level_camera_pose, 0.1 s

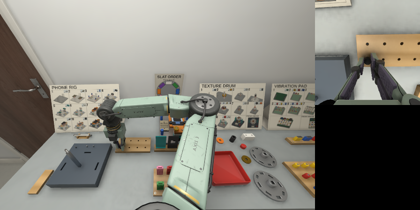R -200 521 346, 0 100 0, 100 0 -1, 16. Base. Head 0 36. Camera 558, 0 59 81, 100 0 0
R450630337500600500600500499016 B500500500 E500500

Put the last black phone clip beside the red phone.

R450629337500600500600500499010
